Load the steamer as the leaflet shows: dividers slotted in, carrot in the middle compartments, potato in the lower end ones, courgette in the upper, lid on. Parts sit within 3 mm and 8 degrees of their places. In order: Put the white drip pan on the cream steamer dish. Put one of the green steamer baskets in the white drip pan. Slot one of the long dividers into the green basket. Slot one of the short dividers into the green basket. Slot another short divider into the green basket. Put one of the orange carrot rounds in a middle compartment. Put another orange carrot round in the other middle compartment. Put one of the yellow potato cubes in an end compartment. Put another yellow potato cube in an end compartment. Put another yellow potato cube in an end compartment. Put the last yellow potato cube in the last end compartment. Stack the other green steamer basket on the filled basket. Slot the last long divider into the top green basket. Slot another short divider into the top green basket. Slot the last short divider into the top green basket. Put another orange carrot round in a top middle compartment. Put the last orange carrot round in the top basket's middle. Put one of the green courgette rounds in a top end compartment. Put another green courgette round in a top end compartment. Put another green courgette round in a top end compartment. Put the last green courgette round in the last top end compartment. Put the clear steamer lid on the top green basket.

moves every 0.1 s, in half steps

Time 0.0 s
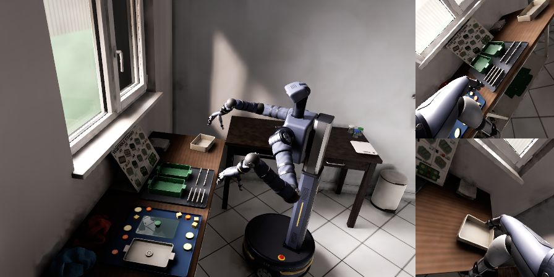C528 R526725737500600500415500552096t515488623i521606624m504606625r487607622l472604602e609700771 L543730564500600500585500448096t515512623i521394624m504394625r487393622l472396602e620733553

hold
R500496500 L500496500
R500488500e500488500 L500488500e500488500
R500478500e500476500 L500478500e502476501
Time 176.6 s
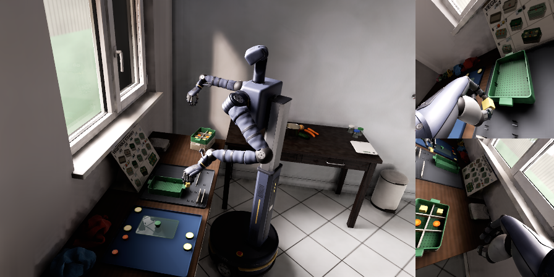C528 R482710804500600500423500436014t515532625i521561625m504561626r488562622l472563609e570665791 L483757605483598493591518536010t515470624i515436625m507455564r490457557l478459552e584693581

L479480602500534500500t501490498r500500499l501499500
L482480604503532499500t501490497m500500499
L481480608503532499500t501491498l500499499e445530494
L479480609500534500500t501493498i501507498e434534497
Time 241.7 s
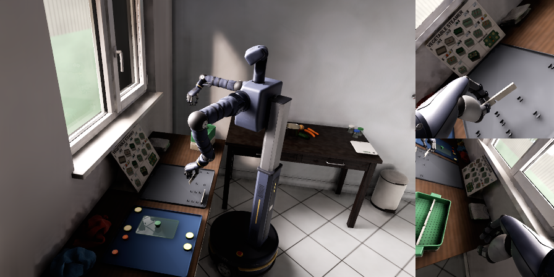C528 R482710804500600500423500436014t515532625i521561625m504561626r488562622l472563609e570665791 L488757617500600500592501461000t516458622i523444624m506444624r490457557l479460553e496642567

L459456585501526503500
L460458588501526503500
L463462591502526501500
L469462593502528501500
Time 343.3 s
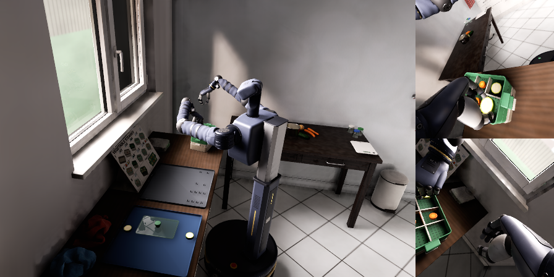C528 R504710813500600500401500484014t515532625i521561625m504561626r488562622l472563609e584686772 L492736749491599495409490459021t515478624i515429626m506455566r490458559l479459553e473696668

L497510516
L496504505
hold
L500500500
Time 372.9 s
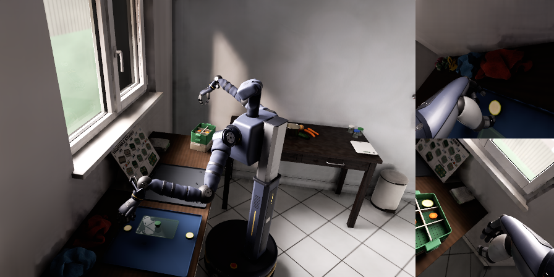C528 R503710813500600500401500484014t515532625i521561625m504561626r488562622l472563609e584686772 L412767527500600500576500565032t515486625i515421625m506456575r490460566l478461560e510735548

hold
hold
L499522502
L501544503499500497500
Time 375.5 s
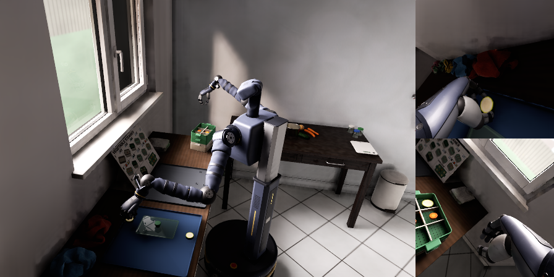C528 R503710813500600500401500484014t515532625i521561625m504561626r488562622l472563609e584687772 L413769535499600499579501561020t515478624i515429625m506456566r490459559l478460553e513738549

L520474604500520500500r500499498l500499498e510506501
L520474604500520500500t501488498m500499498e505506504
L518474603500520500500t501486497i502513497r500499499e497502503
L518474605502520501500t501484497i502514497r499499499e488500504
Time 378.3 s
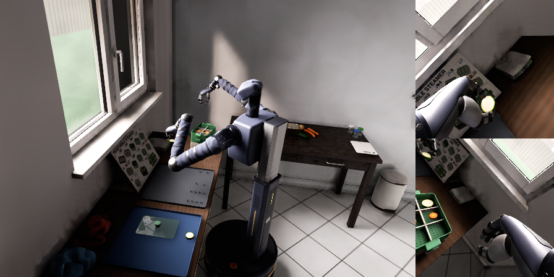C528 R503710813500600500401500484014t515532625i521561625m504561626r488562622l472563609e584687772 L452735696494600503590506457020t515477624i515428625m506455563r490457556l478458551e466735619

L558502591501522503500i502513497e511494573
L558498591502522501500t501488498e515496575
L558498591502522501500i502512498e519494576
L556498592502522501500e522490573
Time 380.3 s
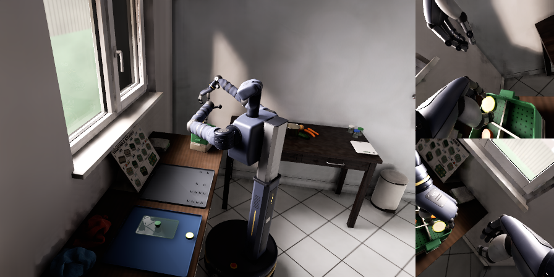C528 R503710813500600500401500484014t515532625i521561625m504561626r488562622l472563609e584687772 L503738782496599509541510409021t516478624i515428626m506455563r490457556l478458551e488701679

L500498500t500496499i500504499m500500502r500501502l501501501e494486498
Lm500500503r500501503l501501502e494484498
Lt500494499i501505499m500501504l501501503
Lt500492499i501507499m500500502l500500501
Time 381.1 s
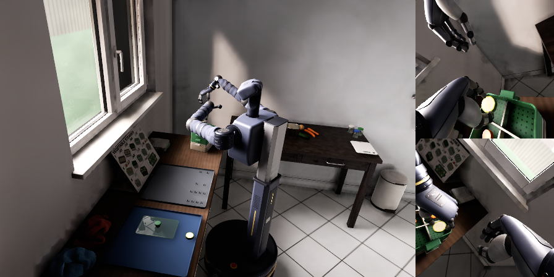C528 R504710813500600500401500484014t515532625i521561625m504561626r488562622l472563609e584686772 L503738782495599510541511409021t515478624i515429625m506456565r490457557l478459552e487699679

L496514499m500500499e496494499
L494528500m500500501r500501500e494488498
L494532500r500501501l500500501
L498532499t500494499i500506499
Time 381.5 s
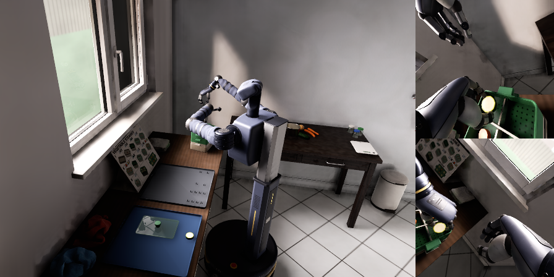C528 R504710813500600500401500484014t515532625i521561625m504561626r488562622l472563609e584687772 L502744782495599510541511409021t515478624i516428626m506456565r490458557l478459552e486698679

L498528499m500500501r500500501
L500520500t500495499i500505499m500500501r500500501l501501501
L501510498m500500502r500500501l501501501
L501504498r500501501
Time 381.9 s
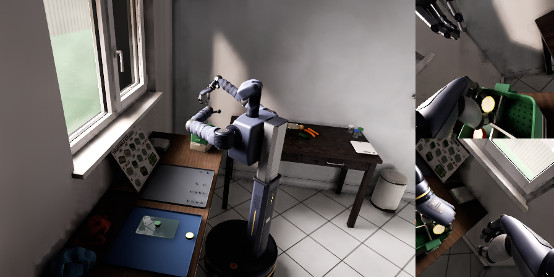C528 R504710813500600500401500484014t515532625i521561625m504561626r488562622l472563609e584687772 L502747782495599510541511409022t515478624i515428625m506456566r490458558l478459553e486701678

Lr500501501l500500501
Lt501494499i501506499r500500501
L500500500t501493499
Lm500500499r500499499
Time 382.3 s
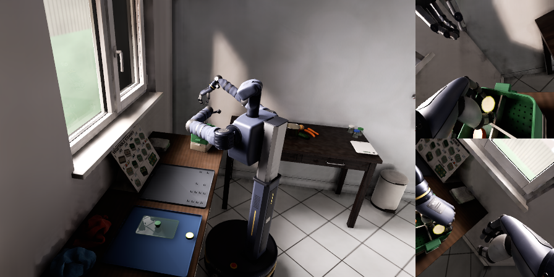C528 R504710813500600500401500484014t515532625i521561625m504561626r488562622l472563609e584687772 L502748782495599510541511409022t515478624i515428625m506456567r490458560l478460554e486701678

Li501507499l501500499
hold
Lt500495499i500505499l500500499
Lt500498500i500502500l500500501
Lt500501500i500499500r500500501
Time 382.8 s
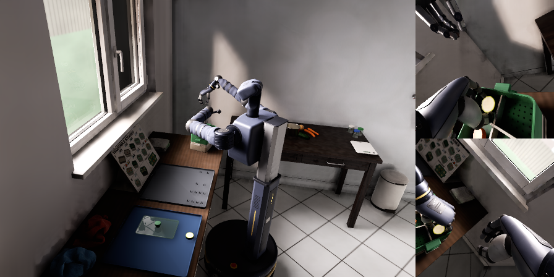C528 R504710813500600500401500484014t515532625i521561625m504561626r488562622l472563609e584687772 L502748782495599510541511409022t515478624i515428625m506456566r490458558l478460553e486701678

Lt500502500i500498500l500500501
Lt500503500i500496500
Lt500503500i500496500
Lt500503500i500496500
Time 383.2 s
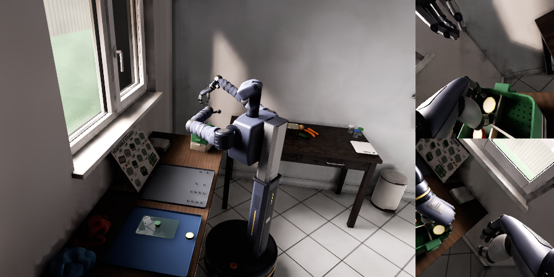C528 R504710813500600500401500484014t515532625i521561625m504561626r488562622l472563609e584687772 L502748782495599510541511409026t516481624i515425625m506456566r490458559l478460554e486701678

Lt500504500i500496500
Li500496500
Lt499504500i500496500
Lt499504500i500496500
L500498500
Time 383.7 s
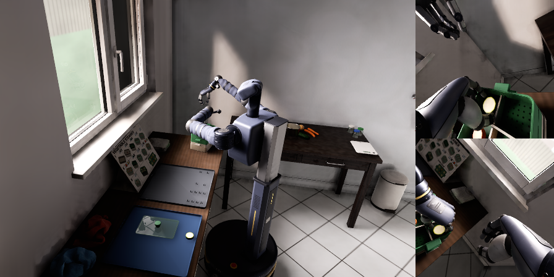C528 R504710813500600500401500484014t515532625i521561625m504561626r488562622l472563609e584687772 L502747782495599510541511409026t516481624i515425625m506456566r490458559l478460554e486701678

L500492500t499505500i500495500
L498474499
L496456494
L491448476499502497500i499500500e472468484
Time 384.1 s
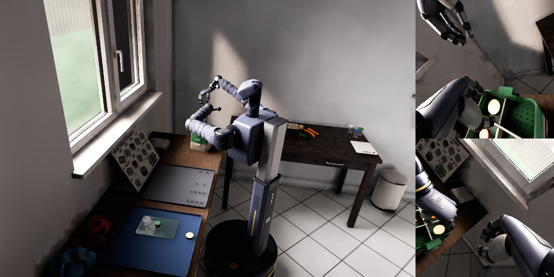C528 R504710813500600500401500484014t515532625i521561625m504561626r488562622l472563609e584687772 L502741781496599510541511409033t515486624i516420625m506456566r490458559l478460554e485698678

L485456451497504497500t500498500i500502500m500500503r500500502l500500502e450462467
L477474425496506499500i500503500m500500506r500502503l501501503
L470494408494506498500r500501504
L464502398495506496500m500501505r500502503l501501503
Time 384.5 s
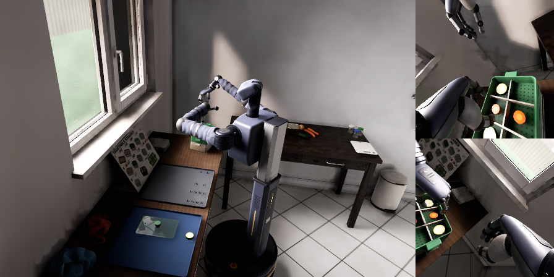C528 R503710813500600500401500484014t515532625i521561625m504561626r488562622l472563609e584687772 L496736764497600507537508408030t515484624i515423625m506456571r490459563l479461557e472694667

L463506395495508496500r500501503l500500502
L463506395492508497500m500500502r500500502l500500502e439498410
L465504396492508497500m500500501r500500502
L465506396494508498500
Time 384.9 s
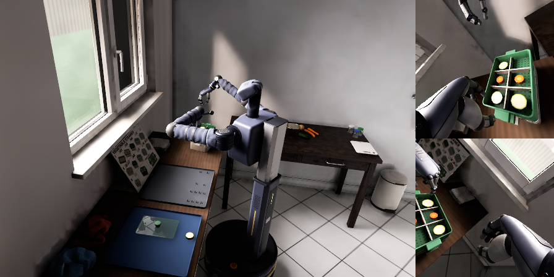C528 R503710813500600500401500484014t515532625i521561625m504561626r488562622l472563609e584687772 L489737743499600504533505406029t515484624i515423625m506456574r490460565l479461559e459695647

L467512396494510498500
L469514397494510498500
L469516397496510499500e476502393
L471518398496512499500e483500387
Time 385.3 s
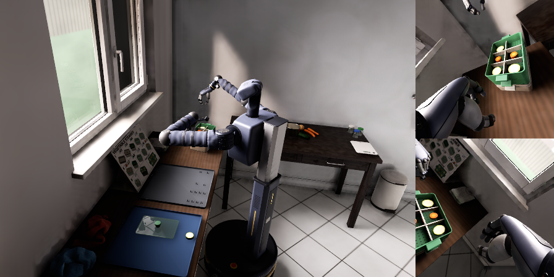C528 R503710813500600500401500484014t515532625i521561625m504561626r488562622l472563609e584687772 L481740718499600502525502403029t515484624i515423625m506457574r490460566l479461559e452696624

L473520396496514499500e492498386
L476522395496514499500e499498377
L476522393498514499500
L478524394498514499500
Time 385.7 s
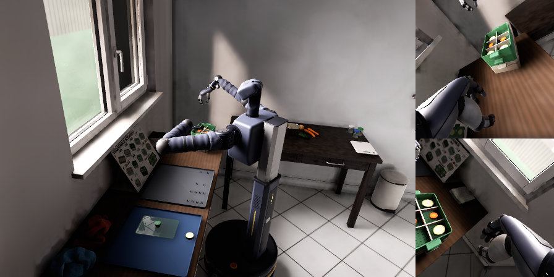C528 R503710813500600500401500484014t515532625i521561625m504561626r488562622l472563609e584686772 L476745695500600501514501401029t515484624i515423625m506457574r490460566l479461559e452696597

L478526396498514499500
L480528396500516500500
L482530397500516500500
L482528397498516499500
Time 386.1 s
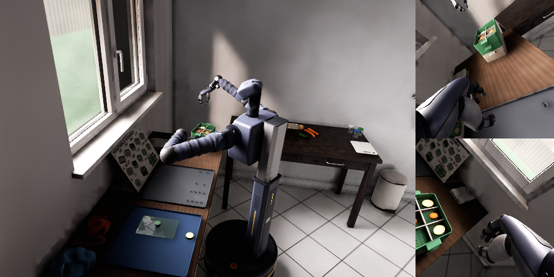C528 R503710813500600500401500484014t515532625i521561625m504561626r488562622l472563609e584686772 L472751671500600501503501400029t515484624i515423625m506457574r490460566l479461559e461694571

L482526395498516499500
L484522396500514500500
L487518394500514500500
L489516395498516499500
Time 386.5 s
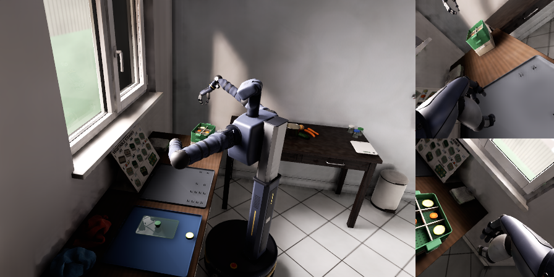C528 R503710813500600500401500484014t515532625i521561625m504561626r488562622l472563609e584686772 L469756648500600500492500400029t515484624i515423625m506457574r490460566l479461559e476687551

L489514393498518499500e575474439
L491512394500518500500e576476447
L493510394500516500500e576480454
L496508391498516499500e577486458
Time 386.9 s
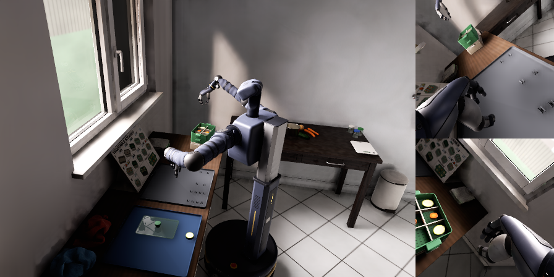C528 R504710813500600500401500484014t515532625i521561625m504561626r488562622l472563609e584687772 L467758624500600500480500402029t515484624i515423625m506457574r490460566l479461559e494681539

L500504392500516500500
L506500392500516500500
L509498391498516499500
L511498390498516499500
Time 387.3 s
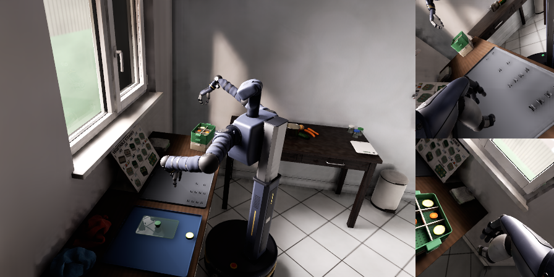C528 R504710813500600500401500484014t515532625i521561625m504561626r488562622l472563609e584686772 L469758600500600501469501405029t515484624i515423625m506457574r490460566l479461559e511679532

L513498391498516499500
L516500389498516499500
L518502390498514499500
L523504392498514499500
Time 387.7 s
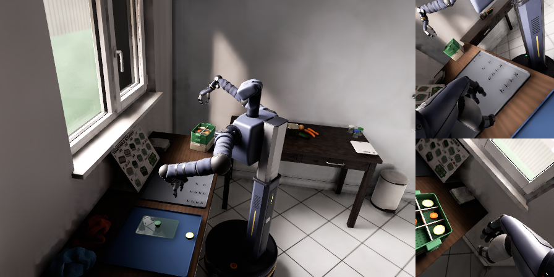C528 R503710813500600500401500484014t515532625i521561625m504561626r488562622l472563609e584687772 L473758576500600501459501409029t515484624i515423625m506457574r490460566l479461559e524677530

L525506392498514499500
L526510395498512499500
L528512396496512499500
L530512396496512499500
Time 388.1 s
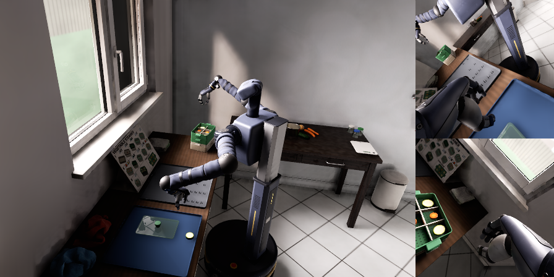C528 R504710813500600500401500484014t515532625i521561625m504561626r488562622l472563609e584687772 L479760553500600501451501413029t515484624i515423625m506457574r490460566l479461559e532677529

L533512399498510499500
L535512400498510499500
L536514398498508499500
L535518400498508499500
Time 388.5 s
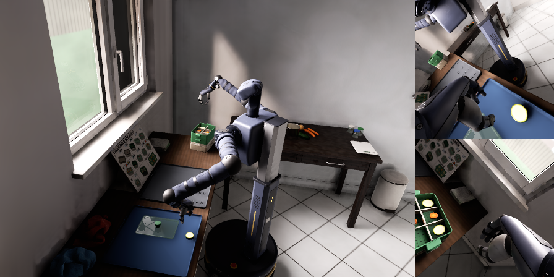C528 R504710813500600500401500484014t515532625i521561625m504561626r488562622l472563609e584687772 L487763531500600501445501416029t515484624i515423625m506457574r490460566l479461559e536678529

L532520410498508499500
L523520436
L511516466
L504510487498502499500
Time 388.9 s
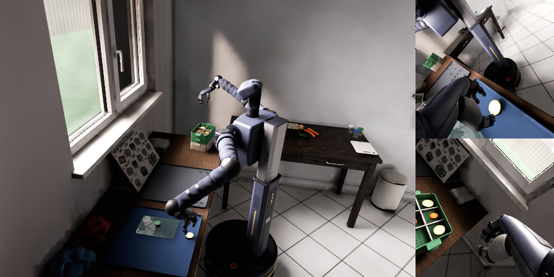C528 R503710813500600500401500484014t515532625i521561625m504561626r488562622l472563609e584687772 L492767519500600501443501418029t515484624i515423625m506457574r490460566l479461559e536681529

L501504496
hold
hold
hold
L499522502497500501500t500502500i500498500
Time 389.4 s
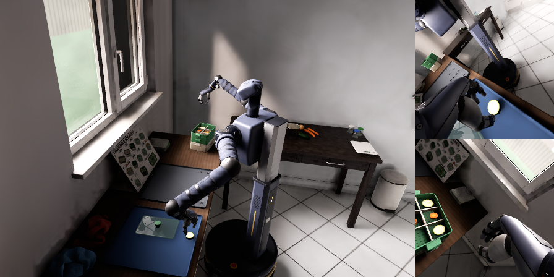C528 R504710813500600500401500484014t515532625i521561625m504561626r488562622l472563609e584687772 L492768519500600500443500418029t515484624i515423625m506457574r490460566l479461559e535682529

L499542504
L499546502
L498538499
L498520499
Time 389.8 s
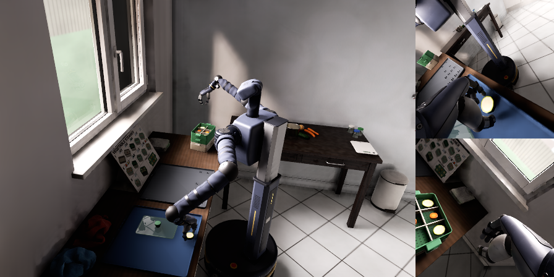C528 R503710813500600500401500484014t515532625i521561625m504561626r488562622l472563609e584687772 L492777519500600500443500418032t515485624i515421625m506457574r490460566l479461559e534687528

L500506500
hold
hold
Lt500495500i500504500
Li500505500
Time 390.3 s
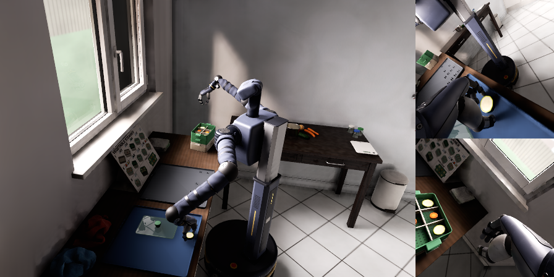C528 R504710813500600500401500484014t515532625i521561625m504561626r488562622l472563609e584687772 L492777519500600500443499418031t515485624i515422625m506457574r490460566l479461559e533687528

Lt500495500
L502498501t500496500i500505500
Lt500496500i500504500
Lt499500500i500501500
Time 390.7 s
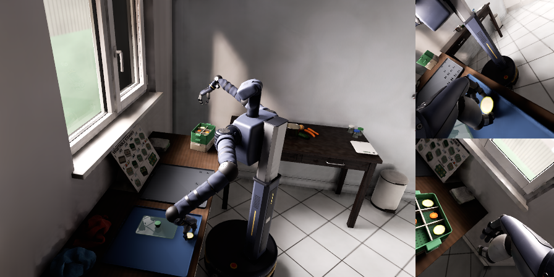C528 R504710813500600500401500484014t515532625i521561625m504561626r488562622l472563609e584687772 L492777519500600500443499418023t516480624i515427626m506457574r490460566l479461559e534687528

Lt500486497i501514497m500500499r500500499l500500499
Lt502473492i503527491m500500497r500500497l500500497
Lt503467489i504532488l501500497
L499500502t503471491i504529490m500500497r500500497
